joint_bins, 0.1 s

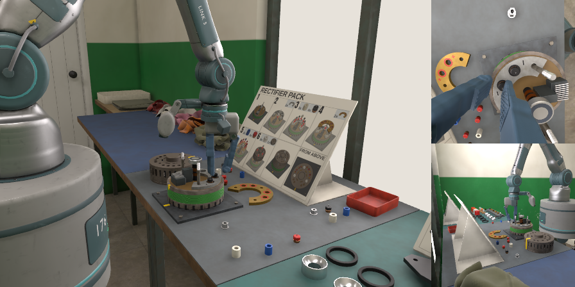R joints -28 34 125 1 21 -58, 415 204 91, 0 0 -100, -100 9 0, 20. Torso joints 255. Camera 327 -631 399, 10 96 -27, 99 -11 0

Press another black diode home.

128 128 128 128 128 128 56 128
